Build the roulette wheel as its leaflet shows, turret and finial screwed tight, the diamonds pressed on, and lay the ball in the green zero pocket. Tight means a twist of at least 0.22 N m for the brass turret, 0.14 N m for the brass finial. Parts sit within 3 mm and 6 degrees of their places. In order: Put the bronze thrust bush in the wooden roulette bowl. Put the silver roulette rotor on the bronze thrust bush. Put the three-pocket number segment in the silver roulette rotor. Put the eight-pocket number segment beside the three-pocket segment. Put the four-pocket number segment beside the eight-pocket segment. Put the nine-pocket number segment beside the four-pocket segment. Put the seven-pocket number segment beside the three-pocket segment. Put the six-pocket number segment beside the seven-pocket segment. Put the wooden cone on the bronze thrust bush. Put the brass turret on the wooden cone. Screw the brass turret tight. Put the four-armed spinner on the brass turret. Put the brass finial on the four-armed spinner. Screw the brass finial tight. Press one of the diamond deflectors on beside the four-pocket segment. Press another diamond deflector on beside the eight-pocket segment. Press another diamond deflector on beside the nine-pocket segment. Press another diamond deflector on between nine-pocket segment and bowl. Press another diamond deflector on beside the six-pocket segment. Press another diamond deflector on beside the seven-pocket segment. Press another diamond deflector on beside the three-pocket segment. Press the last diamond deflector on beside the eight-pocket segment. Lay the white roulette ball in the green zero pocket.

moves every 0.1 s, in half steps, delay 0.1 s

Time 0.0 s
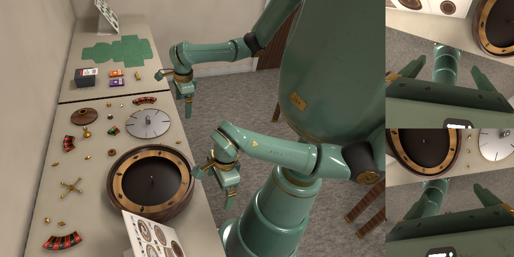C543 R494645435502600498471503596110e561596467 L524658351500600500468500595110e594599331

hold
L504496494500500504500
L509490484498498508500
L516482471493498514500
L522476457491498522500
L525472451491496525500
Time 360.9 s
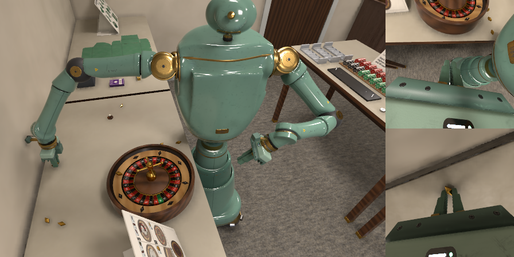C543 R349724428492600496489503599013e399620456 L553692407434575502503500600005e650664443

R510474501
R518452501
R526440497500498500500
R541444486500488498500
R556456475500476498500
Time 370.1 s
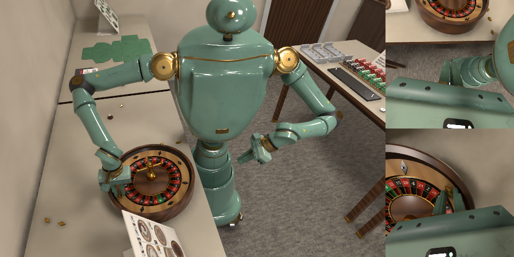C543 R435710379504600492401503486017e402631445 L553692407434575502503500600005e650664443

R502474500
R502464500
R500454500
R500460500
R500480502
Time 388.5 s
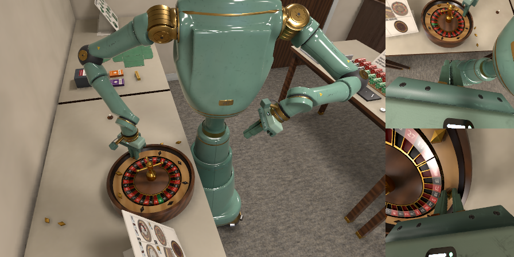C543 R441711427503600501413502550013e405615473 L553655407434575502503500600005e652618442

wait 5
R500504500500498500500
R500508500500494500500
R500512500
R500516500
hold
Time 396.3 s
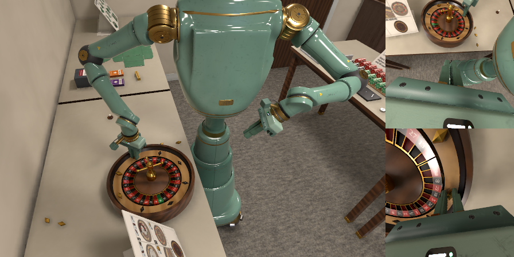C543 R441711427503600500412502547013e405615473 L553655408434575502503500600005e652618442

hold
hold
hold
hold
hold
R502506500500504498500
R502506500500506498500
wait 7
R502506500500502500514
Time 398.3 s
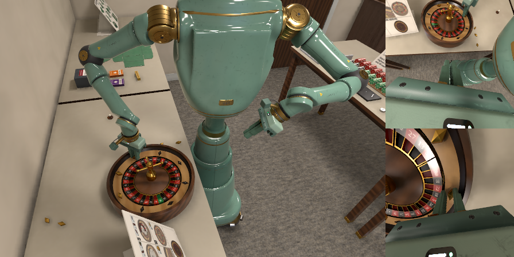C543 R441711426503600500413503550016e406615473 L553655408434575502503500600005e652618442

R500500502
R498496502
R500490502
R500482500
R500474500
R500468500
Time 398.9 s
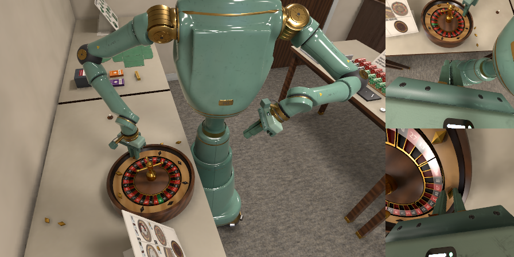C543 R441709426503600500413503550016e405614472 L553655408434575502503500600005e652618442

R498460500
R500458500
R502472500
hold
hold
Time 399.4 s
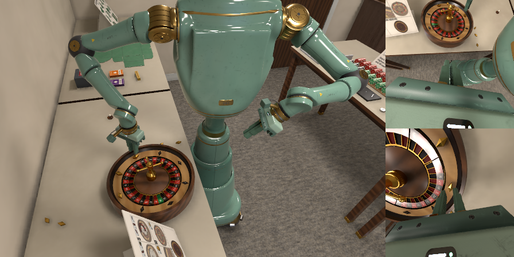C543 R441700426503600500413503550016e401604468 L553655407434575502503500600005e652618442

hold
hold
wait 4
R500500506498494500508
R501498512498490500500
R505498522500482500500
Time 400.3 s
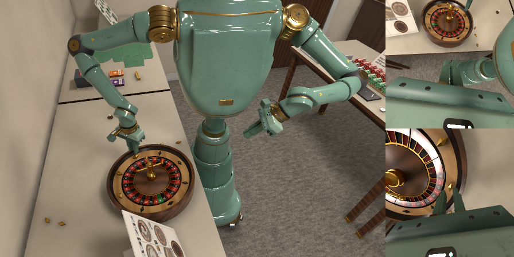C543 R441700427503600500412503547025e401603468 L553655407434575502503500600005e652618442

R506500528500474500500
R504500534500468500500
R506498536500466500500
R506498538500464500500e496484500
R508498539500464500500
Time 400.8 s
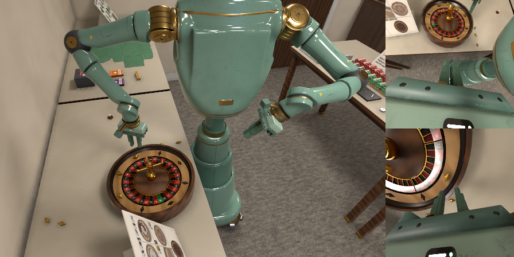C543 R443700435503600500403503522024e400599467 L553655407434575502503500600005e652618442

R508500537500464500500
R508502537500464500500
R510502533500464502500
R512504533500464500500
R514506529500464500500
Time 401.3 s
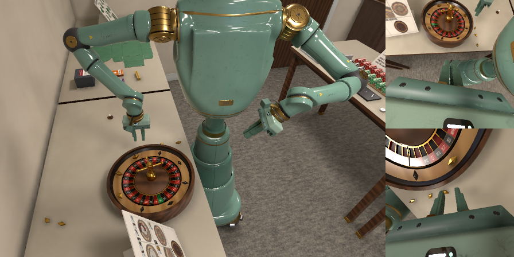C543 R447700444502600501401503488024e399597468 L553655407434575502503500600005e652618442

R514508529502464500500
R514508527500464500500
R515510525500466500500
R513510521500466500500
R511512517500470500500
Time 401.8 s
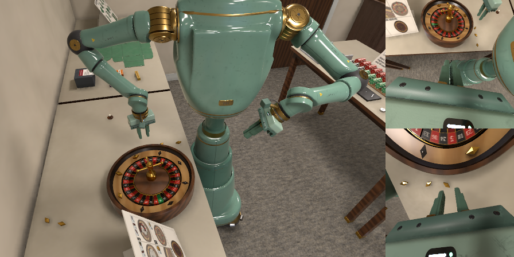C543 R451703452502600502410503456024e400601472 L553655407434575502503500600005e652618442

R509518517500476500500
R509526517500484500500
R505534510
R502538504
R500532500
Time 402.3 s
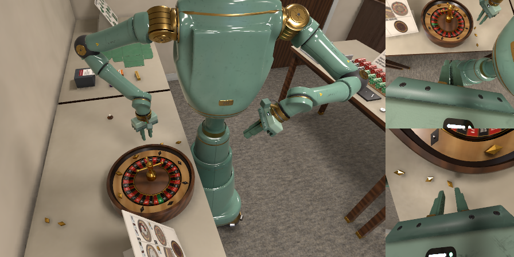C543 R454709455502600503419503442024e403607477 L553655408434575502503500600005e652618442

R500520500
R500508500
hold
hold
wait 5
R498508500
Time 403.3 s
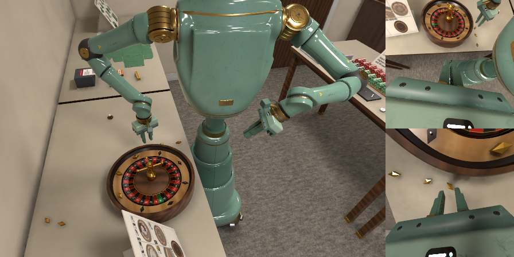C543 R454714455502600503418503442024e404612480 L553655407434575502503500600005e652618442

R498518500
R500528500
R500532500502500502500
R500530500
R500526500
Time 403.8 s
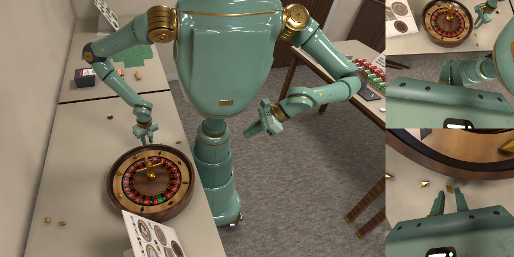C543 R453720455501600503419503442024e407616481 L553655408434575502503500600005e652618442

R500520500
R500514500
hold
hold
hold
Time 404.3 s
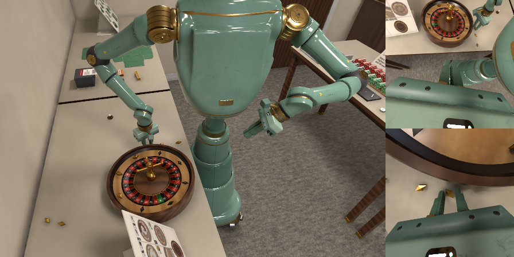C543 R453724455501600503418503442024e409620482 L553655407434575502503500600005e652618442

R500500500
hold
hold
hold
hold
R500500500500500500475
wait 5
R500486500
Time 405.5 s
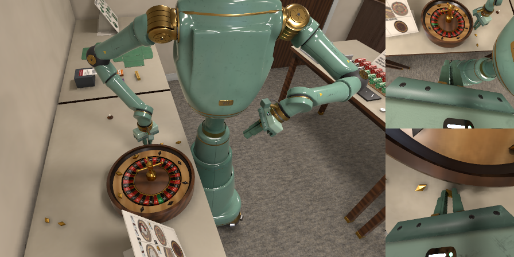C543 R453724455501600503418503442012e409620482 L553655407434575502503500600005e652618442

R500472502
R500456502500508500500
R502442502500518500500
R500428500498528498500
R500422498498534498500
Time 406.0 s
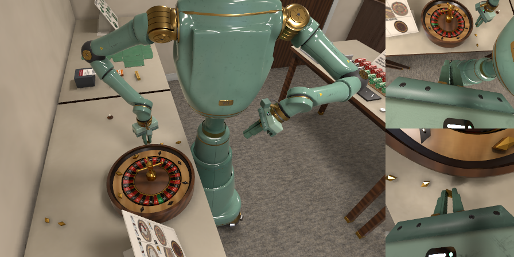C543 R453715455501600503415502447012e405613481 L553655407434575502503500600005e652618442

R506442492500536500500
R513466485502536500500
R517482479500536500500
R519490479500536500500
R519492477500536500500
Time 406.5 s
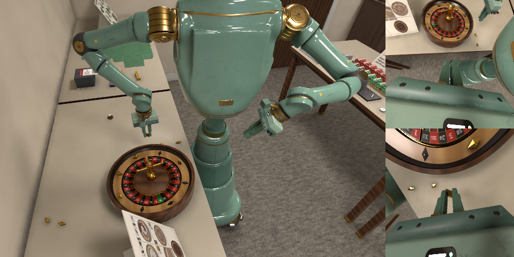C543 R454702453502600502403503474012e402605478 L553655407434575502503500600005e652618442

R519494477500536500500
R519494475500536500500
R519492477500536500500
R517492479500536500500
R517494479498536500500
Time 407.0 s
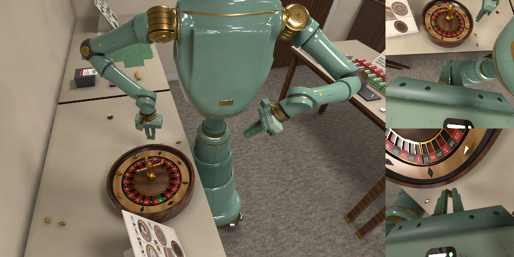C543 R459700446503600502401503512012e406613482 L553655407434575502503500600005e652618442

R521496475498536500500
R526498471500536500500
R526500469500534500500
R524502469500532500500
R519506475500530500500
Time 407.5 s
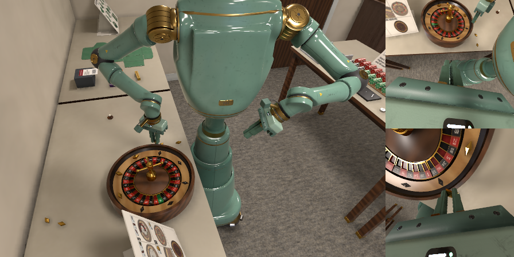C543 R464699440503600500409503541012e413625485 L553655408434575502503500600005e652618442

R515512481500524500500
R511524489500514500500
R506532494
R502528498
R500520500
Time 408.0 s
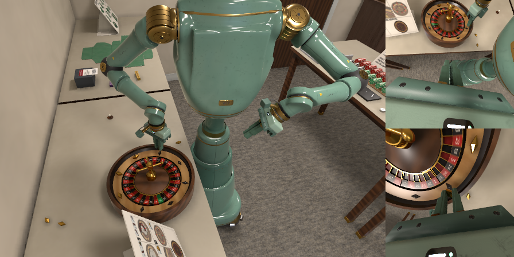C543 R467703435503600500420503559012e419633485 L553655407434575502503500600005e652618442

hold
hold
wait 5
R500500500
R498502500
R498508500
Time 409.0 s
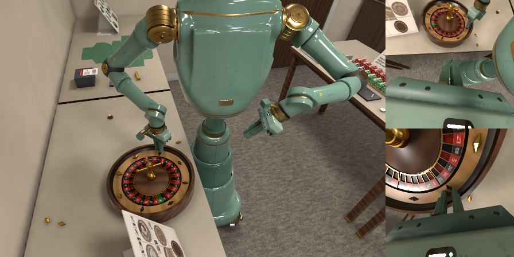C543 R468707434503600500420503559012e420634486 L553655407434575502503500600005e652618442

R498510498
R500510498500498500500
R500508500
R500506500500500500500
R500504500
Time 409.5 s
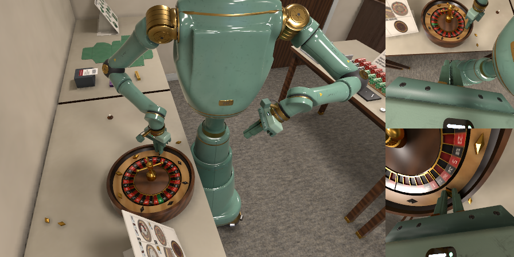C543 R467710434503600500419503559012e421635486 L553655407434575502503500600005e652618442

hold
R500502500
R500504500
R500504502
R500504502
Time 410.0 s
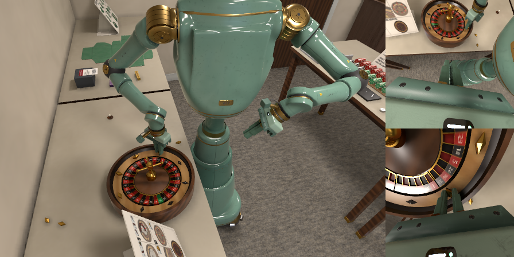C543 R467711434503600500419503559012e421635486 L553655407434575502503500600005e652618442

hold
hold
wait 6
R500504500
R500508500
R498510502
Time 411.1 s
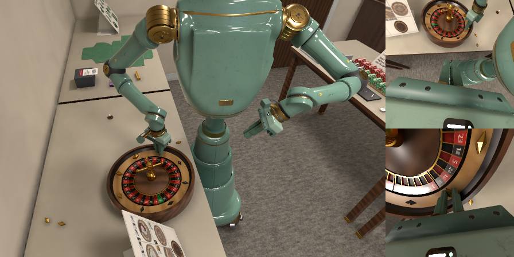C543 R467711434503600500419503559013e422636486 L553655407434575502503500600005e652618442

R498514502
hold
hold
R498510502
hold
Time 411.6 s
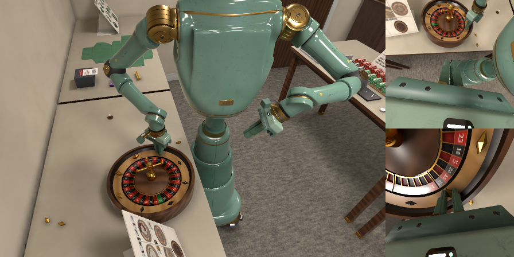C543 R467712434503600499419503559013e422636486 L553655408434575502503500600005e652618442

R500506502
hold
R498504500502502500500
R498504500502504500500
R498504500500504500500
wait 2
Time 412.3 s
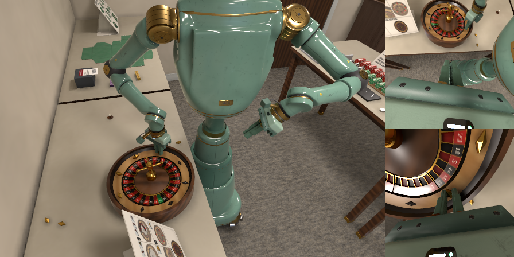C543 R467712434504600500420503560013e422636486 L553655408434575502503500600005e652618442

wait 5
R498504500500502502515
R498504500500502502504
R500504500
hold
hold
hold
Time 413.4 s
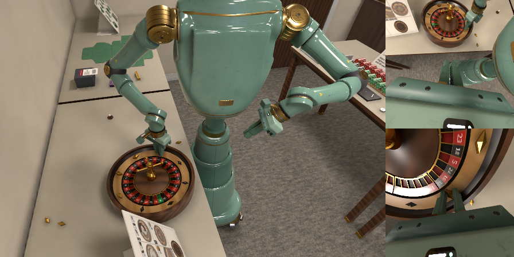C543 R467712434503600500421502561016e422636486 L553655407434575502503500600005e652618442

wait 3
R500498502
R500492502
R500486500
R500484500
R500478500
